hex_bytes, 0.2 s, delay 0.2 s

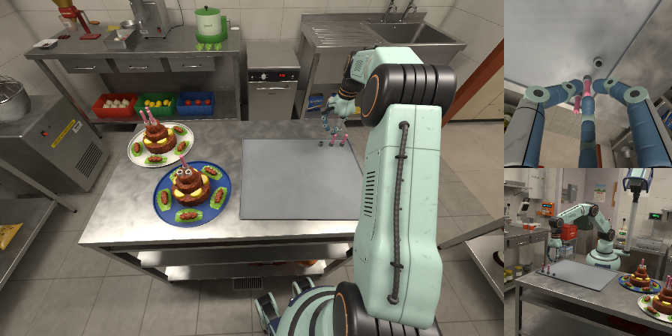R 327 526 620, -1 100 0, 5 0 100, 16, tips 0 -16 146, 14 8 147, -14 8 147. Base. Head -20 52. Camera 1497, 0 78 62, 100 0 0

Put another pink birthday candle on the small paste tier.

7A882B83F800800800E2F800800800800800800800800800800800800800800
